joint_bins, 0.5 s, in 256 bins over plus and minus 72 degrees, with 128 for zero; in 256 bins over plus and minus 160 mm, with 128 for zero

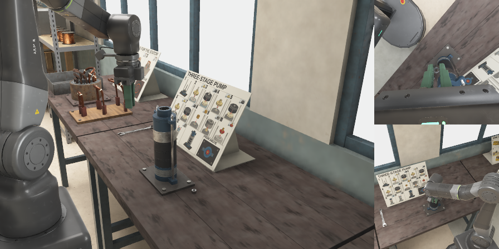R joints -38 17 99 1 64 -101, 398 197 271, 0 0 -100, 66 75 0, 12. Torso joints 472. Base. Camera 32 -769 606, 47 80 -37, 86 -51 0

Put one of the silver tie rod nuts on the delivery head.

132 132 117 128 135 88 1 128 128 128 128
